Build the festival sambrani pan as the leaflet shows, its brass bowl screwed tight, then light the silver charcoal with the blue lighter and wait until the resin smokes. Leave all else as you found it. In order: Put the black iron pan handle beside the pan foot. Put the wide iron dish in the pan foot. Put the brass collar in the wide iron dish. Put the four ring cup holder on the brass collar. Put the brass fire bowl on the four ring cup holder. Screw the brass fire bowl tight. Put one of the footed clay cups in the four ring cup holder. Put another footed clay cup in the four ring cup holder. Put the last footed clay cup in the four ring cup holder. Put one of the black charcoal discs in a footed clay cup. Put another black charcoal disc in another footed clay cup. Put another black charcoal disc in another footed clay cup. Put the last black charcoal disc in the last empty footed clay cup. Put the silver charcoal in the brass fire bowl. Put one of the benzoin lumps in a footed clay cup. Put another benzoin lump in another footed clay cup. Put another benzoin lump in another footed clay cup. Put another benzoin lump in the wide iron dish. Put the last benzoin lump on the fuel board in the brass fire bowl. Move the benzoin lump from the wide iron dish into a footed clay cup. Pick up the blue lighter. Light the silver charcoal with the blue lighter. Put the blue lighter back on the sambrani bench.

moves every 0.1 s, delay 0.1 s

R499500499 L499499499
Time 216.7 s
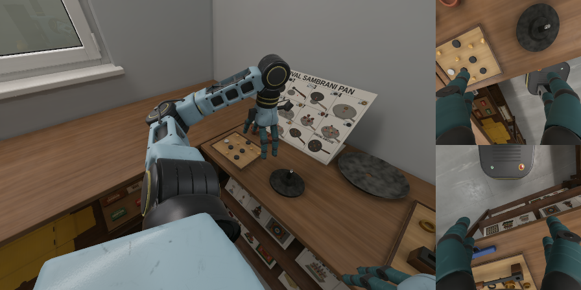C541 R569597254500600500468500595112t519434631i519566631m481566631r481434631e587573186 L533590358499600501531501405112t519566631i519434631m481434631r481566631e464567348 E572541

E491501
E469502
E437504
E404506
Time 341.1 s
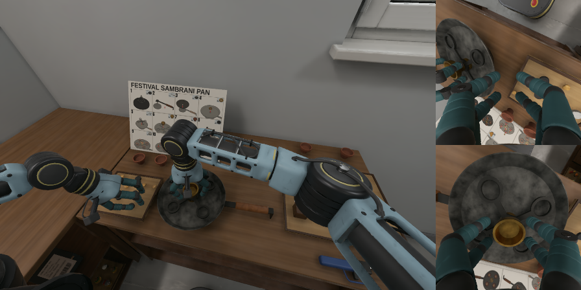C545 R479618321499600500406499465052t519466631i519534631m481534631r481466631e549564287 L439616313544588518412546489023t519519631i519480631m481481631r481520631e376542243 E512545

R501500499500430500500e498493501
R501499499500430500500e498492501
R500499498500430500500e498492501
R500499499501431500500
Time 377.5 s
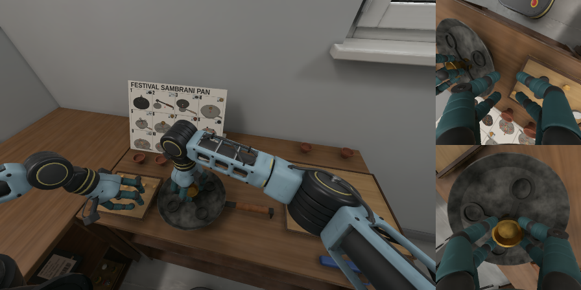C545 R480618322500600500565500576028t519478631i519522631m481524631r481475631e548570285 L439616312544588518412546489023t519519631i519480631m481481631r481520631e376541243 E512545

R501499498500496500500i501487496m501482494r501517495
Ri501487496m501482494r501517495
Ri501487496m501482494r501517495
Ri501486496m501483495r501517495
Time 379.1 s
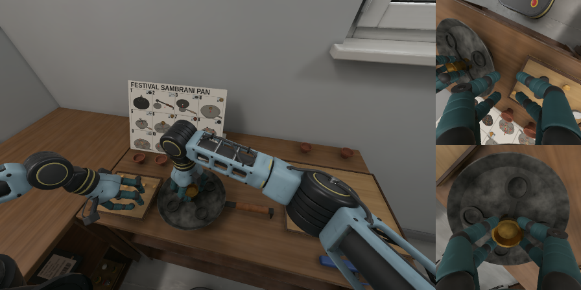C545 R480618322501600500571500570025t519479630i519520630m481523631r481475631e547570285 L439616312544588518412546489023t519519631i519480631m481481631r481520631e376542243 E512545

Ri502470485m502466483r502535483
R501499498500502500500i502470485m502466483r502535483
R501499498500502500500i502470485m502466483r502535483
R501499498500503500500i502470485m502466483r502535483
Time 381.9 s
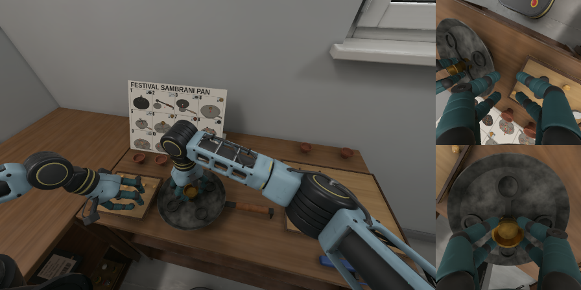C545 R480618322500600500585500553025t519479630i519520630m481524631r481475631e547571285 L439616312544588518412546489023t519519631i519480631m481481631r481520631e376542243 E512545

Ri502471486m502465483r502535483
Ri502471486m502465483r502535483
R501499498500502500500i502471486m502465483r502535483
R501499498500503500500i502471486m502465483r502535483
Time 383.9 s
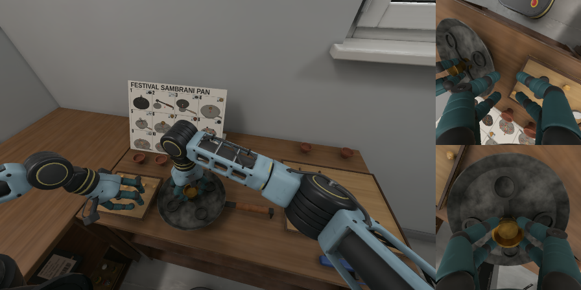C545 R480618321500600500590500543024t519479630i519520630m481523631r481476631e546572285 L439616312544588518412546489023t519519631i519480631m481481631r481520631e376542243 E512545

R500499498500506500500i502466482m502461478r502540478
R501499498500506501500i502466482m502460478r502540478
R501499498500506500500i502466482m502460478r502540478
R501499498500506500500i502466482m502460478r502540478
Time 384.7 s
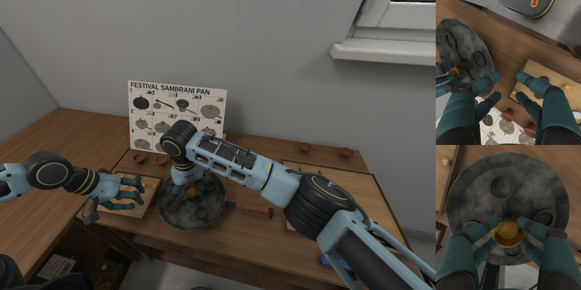C545 R480618321501600500593499536024t519479630i519520630m481523631r481476631e546572284 L439616312544588518412546489023t519519631i519480631m481481631r481520631e376542243 E512545

R500499498500504500500i502466482m502460478r502540478
Ri502466482m502460478r502540478
R500499498500503500500i502466482m502460478r502540478
Ri502466482m502460478r502540478
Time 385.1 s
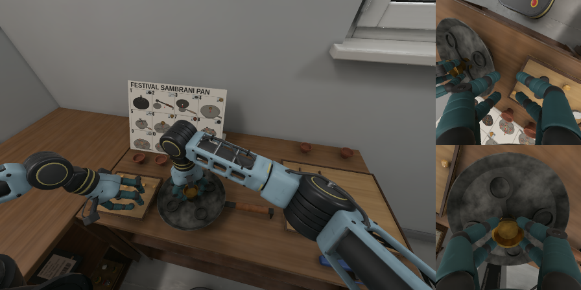C545 R480618321501600500594499534024t519479630i519520630m481523631r481476631e546572284 L439616312544588518412546489023t519519631i519480631m481481631r481520631e376542243 E512545

R501499498500503501500i502466482m502460478r502540478
Ri502466482m502460478r502540478
R500499498500504500500i502466482m502460478r502540478e500497501
Ri502466482m502460478r502540478
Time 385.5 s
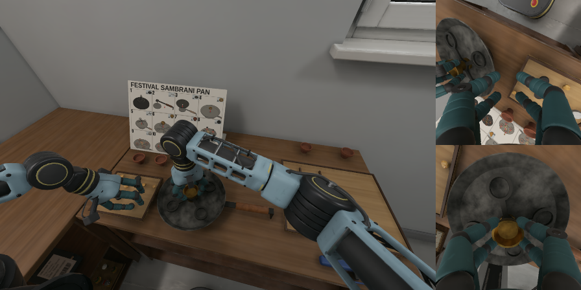C545 R480618321500600500595500532024t519479630i519520630m481523631r481476631e546572284 L439616312544588518412546489023t519519631i519480631m481481631r481520631e376542243 E512545

R500499498501504500500i502466482m502460478r502540478
R500499498500505501500i502466482m502460478r502540478
R500499498500505501500i502466482m502460478r502540478
R500499498500505500500i502466482m502460478r502540478
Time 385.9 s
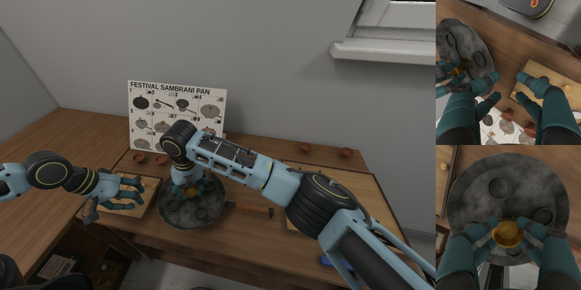C545 R480618321500600500595500530024t519479630i519520630m481523631r481476631e546571285 L439615312544588518412546489023t519519631i519480631m481481631r481520631e376541243 E512545

Ri502466482m502460478r502540478
Ri502466482m502460478r502540478
R501499499500503501500i502466482m502460478r502540478
Ri502466482m502460478r502540478
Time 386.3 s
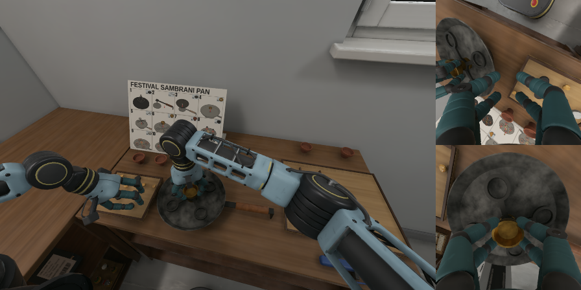C545 R480618321501600500596499527024t519479630i519520630m481523631r481476631e546571285 L439615312544588518412546489023t519519631i519480631m481481631r481520631e376541243 E512545

R501499499500503500500i502467482m502460478r502540478
R500499499501503500500i502467482m502460477r502540478
Ri502467482m502460477r502540478
Ri502467482m502460477r502540478
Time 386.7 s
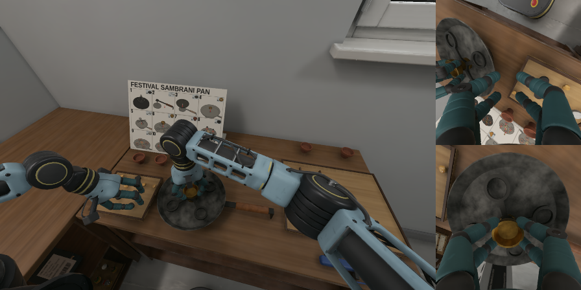C545 R480618321501600500596499526024t518479630i519519630m481523631r481476631e546572285 L439615313544588518412546489023t519519631i519480631m481481631r481520631e376541243 E512545

Ri502467482m502460477r502540478
Ri502467482m502460477r502540478
Rt500523491i502465480m502459475r502542476
R501499499500504500500i502464479m502458474r502542475
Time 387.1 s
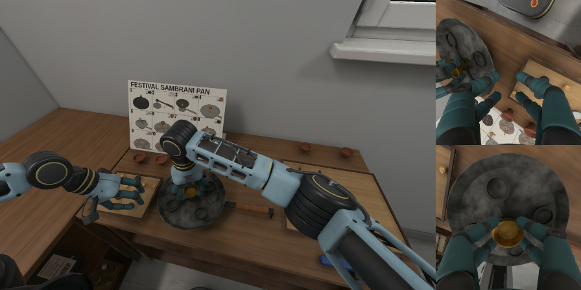C545 R480618321501600500597500526024t519480630i519519630m481523631r481476631e546572285 L439615313544588518412546489023t519519631i519480631m481481631r481520631e376542243 E512545

R501499499500505500500t499523490i502464479m502458474r502542475
R501499499500506500500i502464480m502458475r502542475
R500499499500506500500i502464480m502458475r502542475
R500499498500507500500i502464480m502458475r502542475
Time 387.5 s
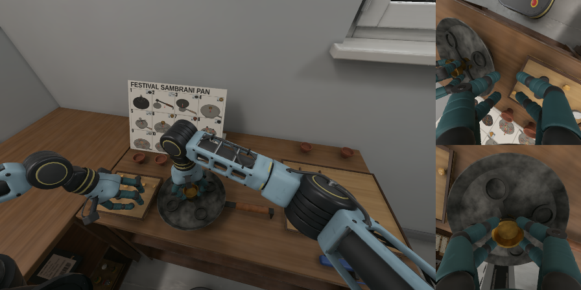C545 R480618321501600500597499523023t519480630i519519630m481523631r481476631e546572285 L439615313544588518412546489023t519519631i519480631m481481631r481520631e376542243 E512545

R500499498500507500500i502465480m502458475r502542475
R500499499500507501500i502465480m502458475r502542475
R501499499501506501500i502465480m502458475r502542475
R501499499501505500500i502465480m502458475r502542475
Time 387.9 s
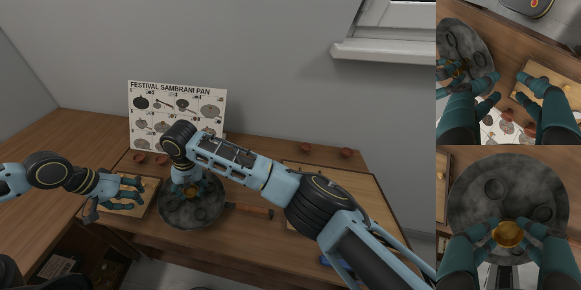C545 R480618321500600500599500517023t519480630i519519630m481523631r481476631e546572285 L439615312544588518412546489023t519519631i519480631m481481631r481520631e376541243 E512545

R501499499500504500500i502465480m502458475r502542475
R501499499500504500500i502465480m502458475r502542475
R501499499500504500500t499522491i502465480m502458475r502542475
Ri502465480m502458475r502542475
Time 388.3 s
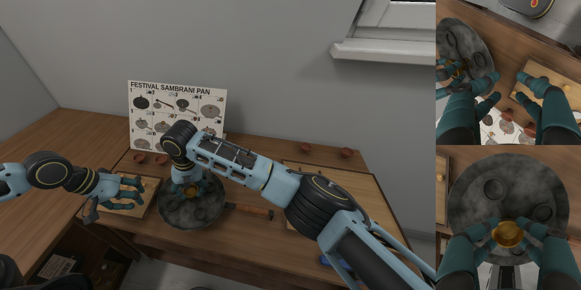C545 R480618321500600500599500515023t519480630i519519630m481523631r481476631e546572285 L439615313544588518412546489023t519519631i519480631m481481631r481520631e376542243 E512545

R501499499500504500500i502465480m502458475r502542475
Ri502465480m502458475r502542475
R501499499500504500500i502465480m502458475r502542475
R501499499501504500500i502465480m502458475r502542475
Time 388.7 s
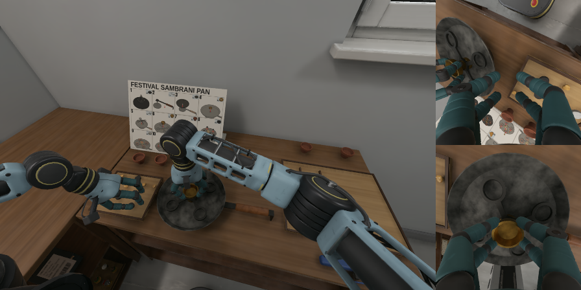C545 R480618321501600499599500513023t519480630i519519630m481523631r481476631e546572285 L439615313544588518412546489023t519519631i519480631m481481631r481520631e376542243 E512545

R501499499501504500500i502465480m502458475r502542475
Ri502465480m502458475r502542475
R501499499500504500500i502465480m502458474r502542475
Ri502465480m502458474r502542475
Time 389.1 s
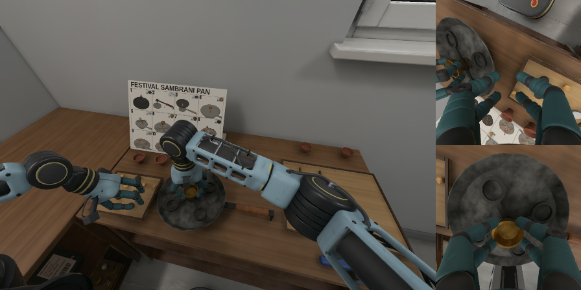C545 R480618321501600500599499512023t519480630i519519630m481523631r481476631e546572285 L439615313544588518412546489023t519519631i519480631m481481631r481520631e376542243 E512545

R501499499500504500500i502465480m502458474r502542475
R501499499500504500500i502465480m502458474r502542475
Ri502465480m502458474r502542475
R501499499500504500500i502465480m502458474r502542475
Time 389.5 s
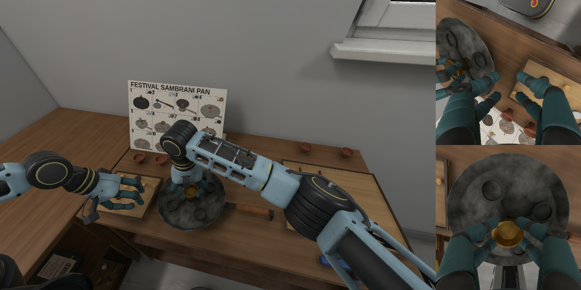C545 R480618321501600500599499510023t519480630i519519630m481523631r481476631e546572285 L439615313544588518412546489023t519519631i519480631m481481631r481520631e376542243 E512545

R501499499501504500500i502465480m502458474r502542475
R501499499501504500500i502465480m502458474r502542475
R501499499500504500500i502465480m502458474r502542475
R501499499500504500500i502465480m502458474r502542475
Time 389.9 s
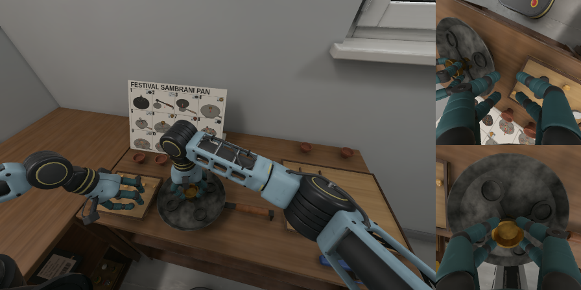C545 R480618321501600500600499508023t519480630i519519630m481523631r481476631e546573285 L439615313544588518412546489023t519519631i519480631m481481631r481520631e376542243 E512545

R501498499500504500500i502465480m502458474r502542475
R501499500500504500500i502465480m501458474r501542475
R501499500500505500500i502465480m501458474r501542475
R501499499501505500500i502465480m501458474r501542475
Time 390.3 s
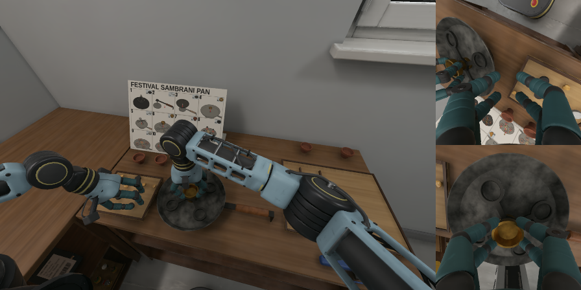C545 R480618321501600499600499507023t518480630i519519630m481523631r481476631e546573284 L439615313544588518412546489023t519519631i519480631m481481631r481520631e376542243 E512545

R501499499501506500500i502465480m501458474r501542475
Ri502465480m501458474r501542475
R501499500500505500500i502465480m501458474r501542475
Ri502465480m501458474r501542475
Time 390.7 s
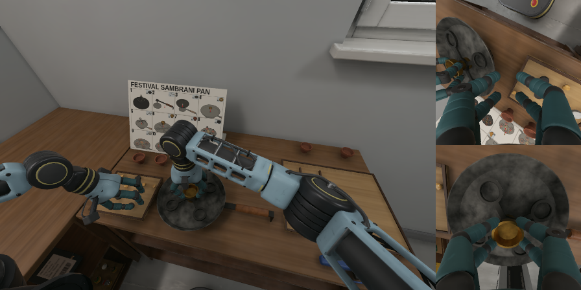C545 R480618321501600500600499503023t518480630i519519630m481523631r481476631e546573284 L439615313544588518412546489023t519519631i519480631m481481631r481520631e376542243 E512545

R501499500500504501500i502465480m501458474r501542474
R501499499500504501500t500522491i502466480m501458474r501542474
R501499499500504500500i502466480m501458474r501542474
R500499500500504500500i501466480m501458474r501542474
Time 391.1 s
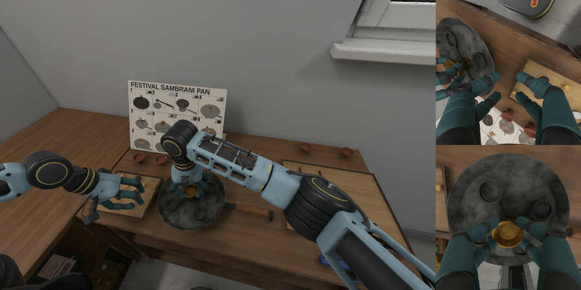C545 R480618321500600499600500502022t519480630i519519630m481523631r481476631e546573285 L439615313544588518412546489023t519519631i519480631m481481631r481520631e376542243 E512545

R500499500501505500500i501466480m501458474r501542474
R501499499500500500500i501466480m501458474r501542474
Ri501466480m501458474r501542474
Ri502466480m501458474r501542474
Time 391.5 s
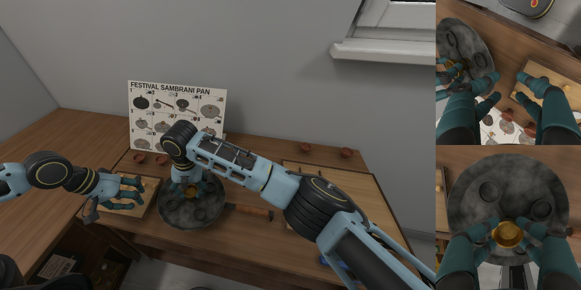C545 R480618321500600499600500502022t519480630i519519630m481523631r481475631e546573285 L439615313544588518412546489023t519519631i519480631m481481631r481520631e376542243 E512545

Ri502466480m501458474r501543474
Ri502466480m501458474r501543474
Rt499515495i501474488m501468485r501532485 Lt500507500i500493500m500493500r500507500
Rt500504499i500492498m500490497r500510497 Lt500518500i500483500m500482500r500517500
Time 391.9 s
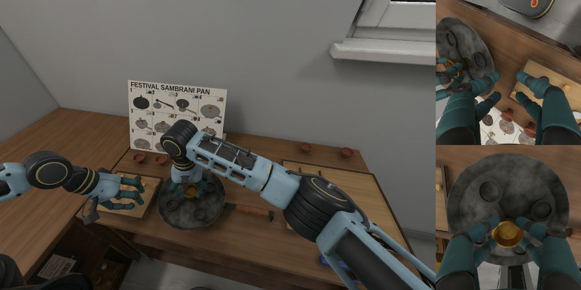C545 R480618321501600499600499503022t519480630i519519630m481523631r481475631e546573284 L439615313544588518412546489025t519521631i519479631m481480631r481521631e376542243 E512545

Rt500499500i500501500m500501500r500499500 Lr500516500
Rt500497500i500503500m500503500r500497500
Rt500495500i500507500m500505500r500495500 Lm500495500
Rt500480500i500523500m500518500r500482500
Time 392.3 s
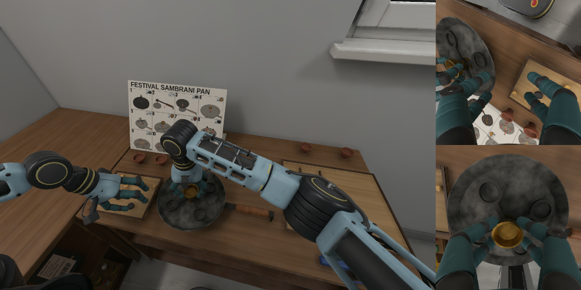C545 R480618321501600499600499502029t519477630i519522630m481528631r481471631e546573284 L439615313544588518412546489056t519537631i519464631m481464631r481536631e376542243 E512545

Rt499481501i500526500m500520500r500480500
Ri500516500m500512500r500490500
Rt499496500i500505500m500503500r500498500
Rt500499500
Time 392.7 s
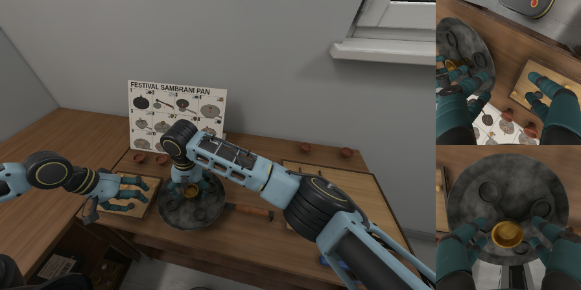C545 R480618321501600499600499501068t519459631i519543631m481543631r481456631e546573284 L439615313544588518412546489057t519537631i519464631m481463631r481536631e376542243 E512545

R501498498r500502500
R501491498 L501499502500499501500
R501483499 L501498506499499502500
R504471501e502485505 L501498511498498503500
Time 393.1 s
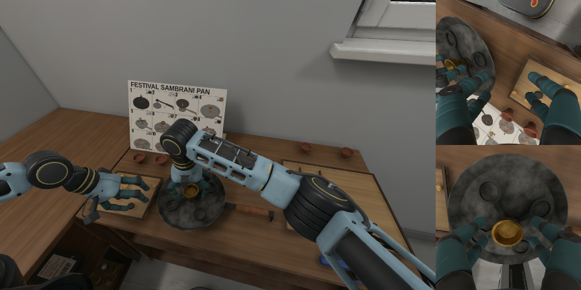C545 R480616321500600499600500501068t519458631i519542631m481542631r481458631e546572285 L439615313543589518412545488057t519537631i519464631m481463631r481536631e376542244 E512545

R511465504501500500500e509478508 L500497515497497504500
R524471510504501500500e523481509 L500497518497496504500
R536482516507502500500 L500497519497496505500
R546493521509503500500 L501497520497496505500
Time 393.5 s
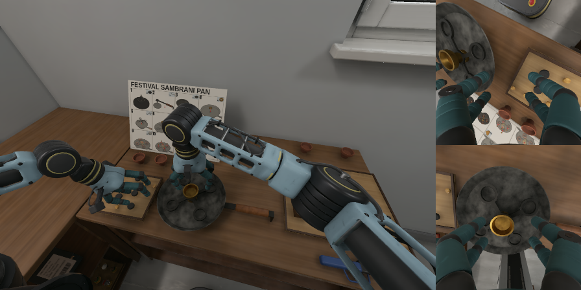C545 R485607323500600502600500501067t519458631i519542631m481542631r481458631e549568287 L439615318539591516410541484057t519537631i519464631m481463631r481536631e376544249 E512545

R550499523509503499500 L501497521496496506500
R552502524509503499500 L501496521496496506500
R552502524509502499500 L500496521497496506500
R552502524509502499500 L500496521497496505500
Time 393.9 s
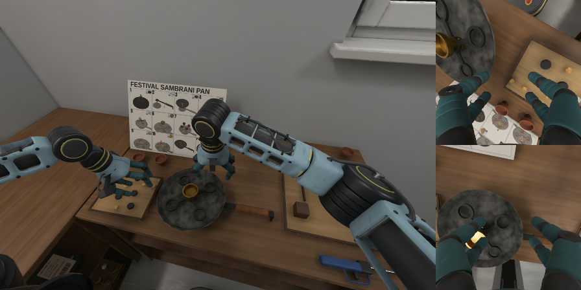C545 R501607331501599512600499497067t519458631i519542631m481542631r481458631e563568287 L439614325533594513409535478057t519537631i519464631m481463631r481536631e376547257 E512545

R552501524509503499500 L500497520497496505500
R552501524509503499500e538499491 L501497520496496506500
R552501524509503499500e535502489 L501497520496496506500
R552501524510503499500 L500497521497495506500
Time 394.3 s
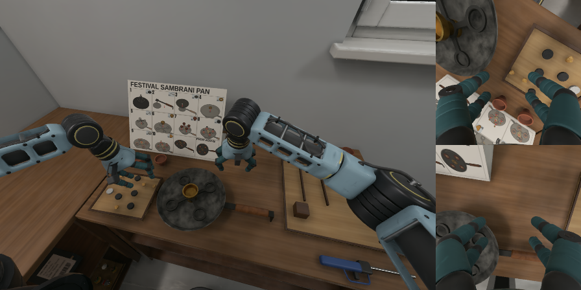C545 R518607339502597522600499494067t519458631i519542631m481542631r481458631e576568285 L439613332526596510408528473057t519537631i519464631m481463631r481536631e378550266 E512545

R553502524509503499500 L500497521497495506500
R552503524510503499500 L500497521497496506500
R552503524510503499500 L501497520497496505500
R551503523510502499500 L501498520497496505500
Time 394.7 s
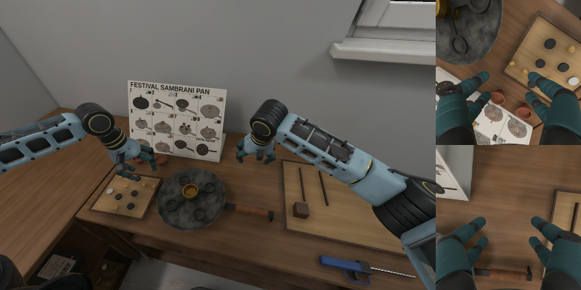C545 R535608348504594532600499491067t519458631i519542631m481542631r481458631e587570280 L438613340520598507408521467057t519537631i519464631m481463631r481536631e381553274 E512545

R551502523509502500500 L502500520497496505500
R551503523509503500500 L503502519497496505500
R552503524510503499500 L503504519498496505500
R552503524510503499500e519499486 L504505519499497504500
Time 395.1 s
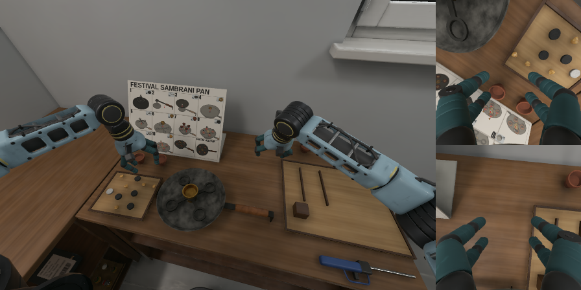C545 R553609357505590543599500488067t519458631i519542631m481542631r481458631e597571274 L439613347513599504409514462057t519537631i519464631m481463631r481536631e386557284 E512545

R552504525511503499500e517499487 L505506519499497504500
R550507525511503499500e514501488 L505507518500497504500
R549510526512503498500e511504490 L505508518500497504500
R548511526513503498500e508505491 L505509518500497504500
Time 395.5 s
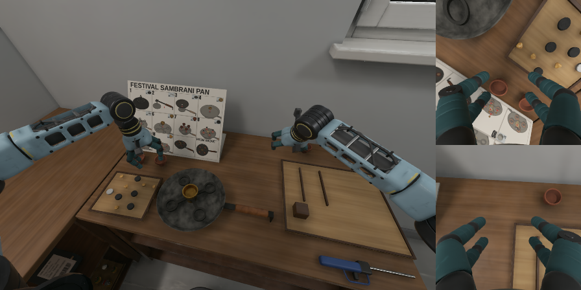C545 R568611365508585552599500485067t519458631i519542631m481542631r481458631e601571270 L440616353510599503409510459057t519537631i519464631m481463631r481536631e389559288 E512545

R547512527513503498500e506506493 L505509518499497504500
R547512527514503498500e503506494 L505508518499497503500e518504519
R547513527513503497500 L505508518499497503500e519503518
R545512526513503497500 L505507517500497503500
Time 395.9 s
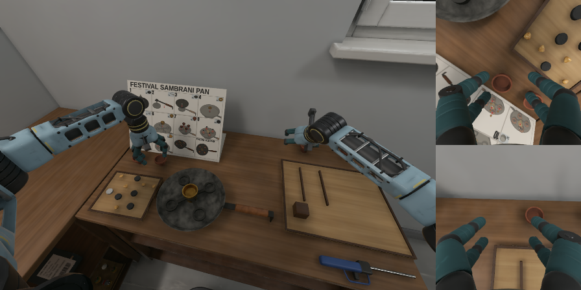C545 R585616375512576564598500481067t519458631i519542631m481542631r481458631e603572267 L441619360505600501411505455057t519537631i519464631m481463631r481536631e396560295 E512545

R542510524512503498500 L505507516500497503500
R536509520511503498500 L504506513500498503500
R529508516509502498500 L503505511500498503500
R521505511507502499500 L502503507
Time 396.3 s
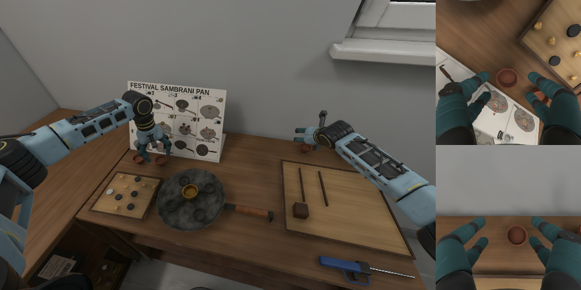C545 R597619382515568571598500479067t519458631i519542631m481542631r481458631e602574268 L442622365502600501412502453057t519537631i519464631m481463631r481536631e400562299 E512545

R514503507505501499500 L501502505
R507501504
hold
hold
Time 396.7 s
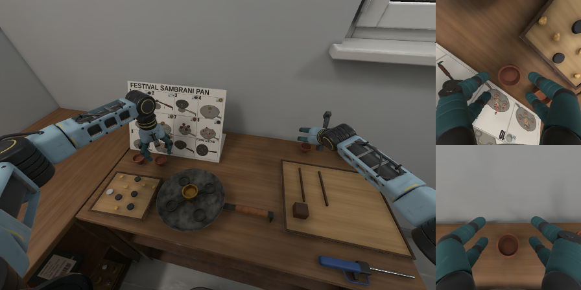C545 R602620385517564575597500478067t519458631i519542631m481542631r481458631e601575268 L443623367501600501412501452057t519537631i519464631m481463631r481536631e403562300 E512545

hold
hold
hold
hold
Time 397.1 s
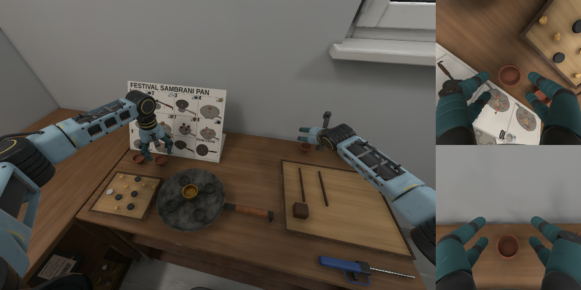C545 R602620385517564575597500478067t519458631i519542631m481542631r481458631e601575268 L443623367501600501412501452057t519537631i519464631m481463631r481536631e403563300 E512545

L501499498
R499499498
hold
L500499498
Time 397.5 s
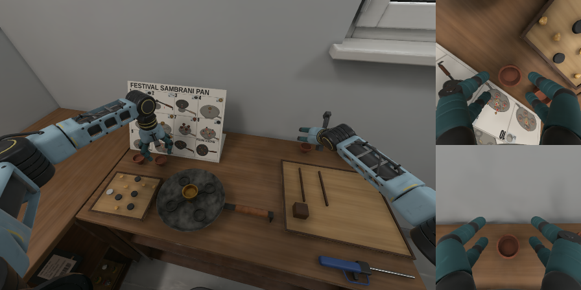C545 R602620385517564575597500478067t519458631i519542631m481542631r481458631e601575268 L443623366501600501412501452057t519537631i519464631m481463631r481536631e403563300 E512545

hold
R500500499
hold
R500501499 L500500499
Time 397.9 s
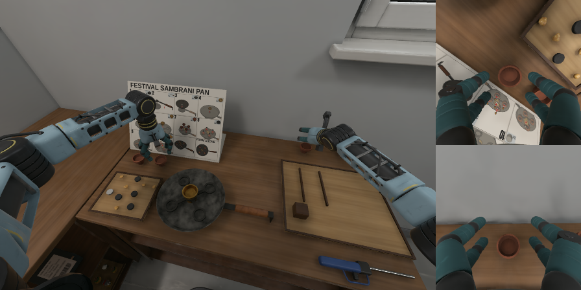C545 R602621385517564575597500478067t519458631i519542631m481542631r481458631e601575268 L443623366501600501412501452057t519537631i519464631m481463631r481536631e402562300 E512545

R500503499 L500503499
R500506499 L500507499
R500510499 L499510499
R500513499 L499513499
